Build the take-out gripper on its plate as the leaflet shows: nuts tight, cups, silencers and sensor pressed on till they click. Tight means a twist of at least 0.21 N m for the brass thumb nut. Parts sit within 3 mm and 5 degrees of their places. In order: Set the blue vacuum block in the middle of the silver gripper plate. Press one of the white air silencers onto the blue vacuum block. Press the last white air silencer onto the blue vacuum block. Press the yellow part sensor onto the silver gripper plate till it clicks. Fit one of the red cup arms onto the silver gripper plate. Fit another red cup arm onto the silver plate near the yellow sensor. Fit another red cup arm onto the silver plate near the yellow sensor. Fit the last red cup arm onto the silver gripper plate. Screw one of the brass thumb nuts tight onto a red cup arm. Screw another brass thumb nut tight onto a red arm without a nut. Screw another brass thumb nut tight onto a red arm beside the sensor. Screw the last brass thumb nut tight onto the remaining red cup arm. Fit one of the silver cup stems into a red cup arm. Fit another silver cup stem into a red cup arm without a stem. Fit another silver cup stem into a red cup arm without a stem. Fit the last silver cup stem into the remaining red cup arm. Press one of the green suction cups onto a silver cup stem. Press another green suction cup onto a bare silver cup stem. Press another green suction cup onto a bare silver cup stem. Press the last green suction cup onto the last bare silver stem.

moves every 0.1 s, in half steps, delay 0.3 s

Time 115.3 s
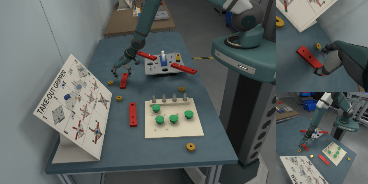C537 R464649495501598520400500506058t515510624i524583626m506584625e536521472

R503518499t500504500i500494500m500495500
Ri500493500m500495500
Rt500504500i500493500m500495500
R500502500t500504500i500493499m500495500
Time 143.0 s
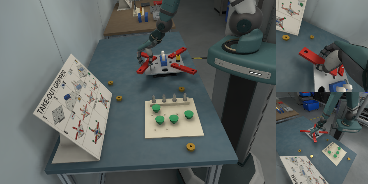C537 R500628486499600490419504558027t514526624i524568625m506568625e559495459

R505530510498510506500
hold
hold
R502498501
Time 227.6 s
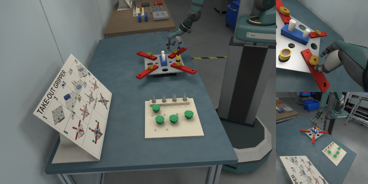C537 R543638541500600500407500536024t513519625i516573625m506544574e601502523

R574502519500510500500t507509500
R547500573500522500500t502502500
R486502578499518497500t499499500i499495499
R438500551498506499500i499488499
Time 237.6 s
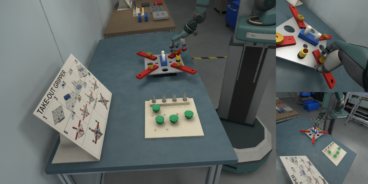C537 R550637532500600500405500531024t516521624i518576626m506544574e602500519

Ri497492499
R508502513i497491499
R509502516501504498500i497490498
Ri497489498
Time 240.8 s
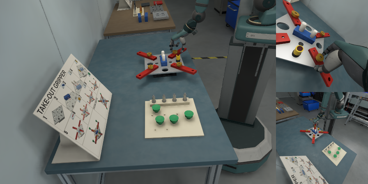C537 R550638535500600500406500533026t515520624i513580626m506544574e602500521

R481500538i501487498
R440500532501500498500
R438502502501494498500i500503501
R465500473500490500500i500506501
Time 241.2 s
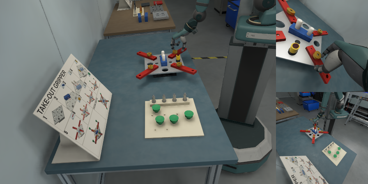C537 R552637539499600500407499538021t515520624i514570625m506543574e603500523

R489498471
Rt511503500
R496500492t514504501
Rt517505501
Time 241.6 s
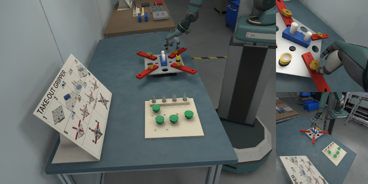C537 R542638539500600500406500533025t503518623i515571625m506544574e600503523

R498498493500500500500t523506501
R491500476500496500500t526507501
R492500455500492500500t529508501
R528498448500494500500t534510502
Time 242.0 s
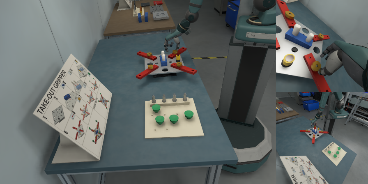C537 R542638538500600500405500532026t499517622i515573625m506544574e599503522

R565498459t545514503
R560500504500508500500t513508499
R533500541498514499500t492498501
R509502537t487495501
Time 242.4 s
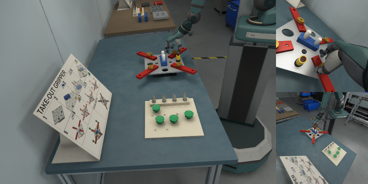C537 R544638529500600501403500526022t521521624i515573625m506544574e599502518

R506502521t489496501i498500500
R508500520500504500500
Rt498499500
Ri495501500
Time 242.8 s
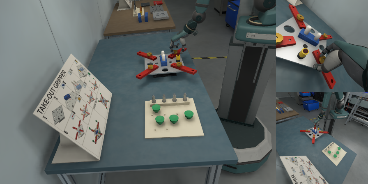C537 R550637531500600500405500530021t518522624i519572625m506544574e602500519

Ri494501500
R507502522i493501500
R508502526500506500500
Ri492499499
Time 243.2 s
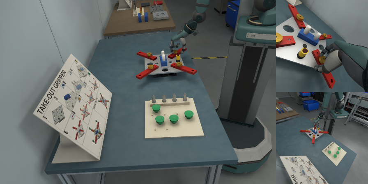C537 R550637531500600500405500531023t515521624i520573626m506544574e602500519

hold
Ri492496499
Ri495491499
Ri498489499
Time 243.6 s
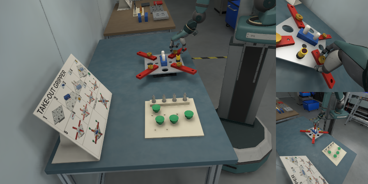C537 R550637532499600500405499531026t515521624i517579626m506544574e602500520

R506502500i498487498
Ri499486498
Ri499485498
R507500498i500484498
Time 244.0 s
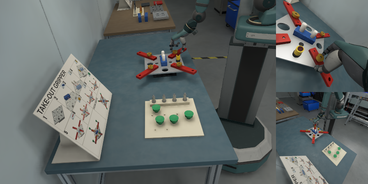C537 R550637535499600500406499533027t515520624i513581626m506544574e602500521

R513500511501504498500i500483498
R519500530501508498500i501482497
R495502540501508498500i501483497
R450502536i501487497
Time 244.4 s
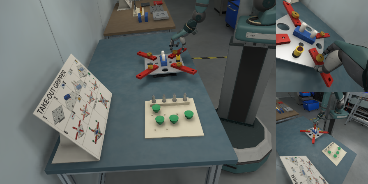C537 R550637535499600500406499534026t515520624i513579626m506543574e602500521

R430500495500492500500i499502501
R443500438500480500500i499509502
R497498421500482500500i499510502
R552498435499490502500t518506502i500507501
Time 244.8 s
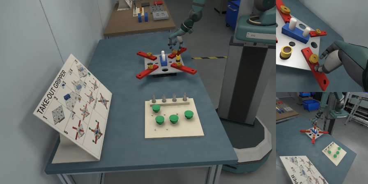C537 R545638542500600500407500537017t515520624i516562623m506544574e601502524

R560498472499500502500t521510502
R539500515500508500500t505503500
R509500535498510499500
R496502537498510499500t498499500
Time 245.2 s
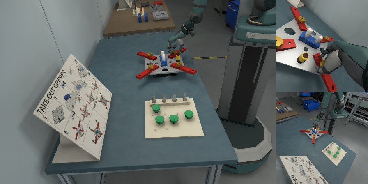C537 R548638529500600500404500527024t514519624i515573625m506544574e600501518

R497500535500508500500i498501500
R502500530i497502500
Ri497499499
Ri497496499
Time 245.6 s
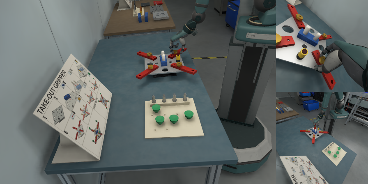C537 R549638532500600500405500532023t516521624i519573626m506544574e602500519

hold
R511500512500504500500i499495500
R520500528500508500500
R493500538500508500500i500495500
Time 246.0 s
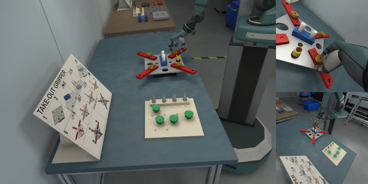C537 R549638536500600500406500533025t515520624i514577625m506544574e602501521

R447500537
R430500495501492498500i501499500
R445500439500480500500i501501500
R500498420500480500500
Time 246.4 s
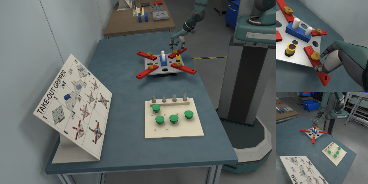C537 R549638541500600500407500538023t515520624i514573626m506543574e602501523

R555498432499490502500t518506502
R573498489499508502500t525511503
R560500559499522502500t507504500
R515500568498518499500t501501500
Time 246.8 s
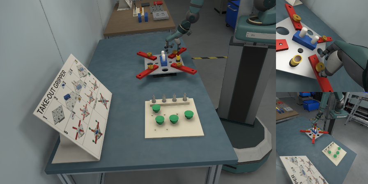C537 R543638531501600500404501527029t504514624i515573626m506544574e599502520

R479502544499506497500i494494499
R471500516t498499500i498489499
Ri499496500
R496500501i499499500
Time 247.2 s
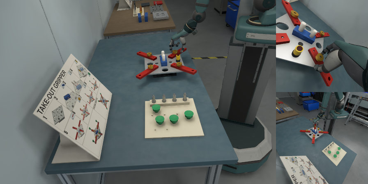C537 R550638537500600500406500535024t517521624i516578626m506544574e602500521

R502500501
R500498500t500498500i500502500
R488478498502498501500t500497500i500504500
R471450499502496501500t500497500
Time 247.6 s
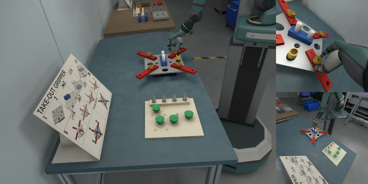C537 R547638538500600500406500535022t515521624i515573626m506544574e601501522

R443448500500494500500
R412468498500492500500
R394486496500492500500
R390490494500492500500
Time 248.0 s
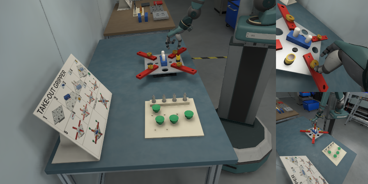C537 R543631538500600500406500533027t515518624i515576626m506544574e604499520

R392490495500492500500
R392490495500494500500
R411506495499496502500
R440526496
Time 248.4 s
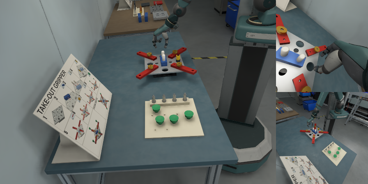C537 R522628537500600500404500527028t515518624i515577626m506544574e600502519

R470528496501498503500
hold
R498502499
hold
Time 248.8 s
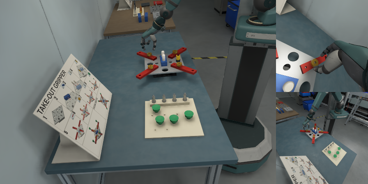C537 R505630536501600500403501525028t515518624i515577626m506544574e591510519

hold
hold
R503512499t500502500i500498500
R505526498t500507499i500494499m500500499
R507532498t500502500i500497500m501500500
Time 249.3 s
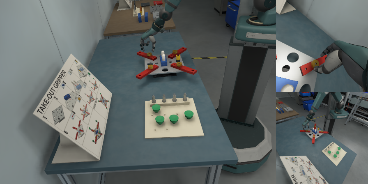C537 R505631536500600500403500524028t515518624i515577626m506544574e589512519

R504528495t500506499i500494499m500500499
R493516478500496500500t500499500i500501500m500500501
R486504461500492500500i500501500
R510500463
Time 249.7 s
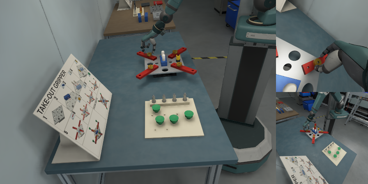C537 R505635536500600500403500524022t515522624i515573625m506544574e587514519

R543500479
R541498510500504500500
R518500534500508500500
R502502530
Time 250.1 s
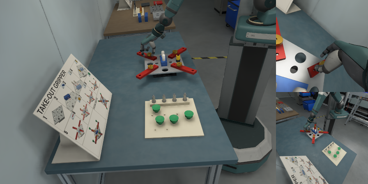C537 R505638530500600500402500520022t515521624i515573625m506544575e586515517

hold
R506500521i496502500
hold
R503502522i494501500
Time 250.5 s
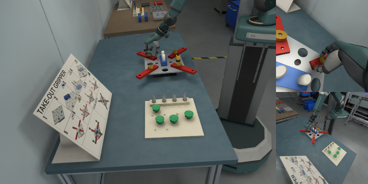C537 R510637531499600500403499522022t515521624i519572625m506544575e588513518

R505502529498506499500
R507502536i494502500
Ri493502500
hold
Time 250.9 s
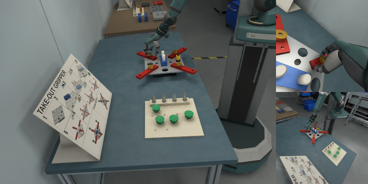C537 R510637531500600500402500522022t515521624i519572625m506544575e588513518

Ri492503500
Ri491503499
R509502537
R509502543500506500500i490504499
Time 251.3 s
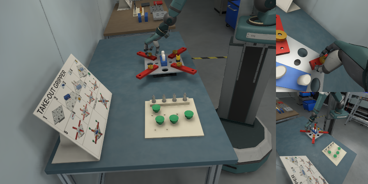C537 R510637531500600500403500523022t515521624i519572626m506544575e588513518

R509502547500508500500
Ri490504499
Ri489504499
hold
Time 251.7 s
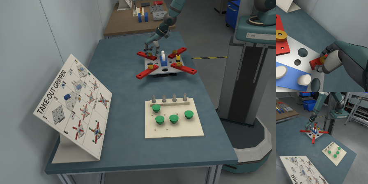C537 R510637531500600500403499523022t515521624i518572625m506544575e588513518

R509500547i488504499
R508498545t500496501i488508499
R497480527496506499500i487509499
R490458505494506500500t500497500i487509498
R503426492495504502500i489508498
R529416470499498502500i497499499
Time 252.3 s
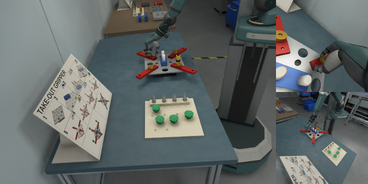C537 R510637531500600500403500523023t515520624i517572625m506544575e588513518

R552432446502490501500i501495500
R567462432501486498500i502494500
R576484425501484498500i502496500
R580496421501484498500
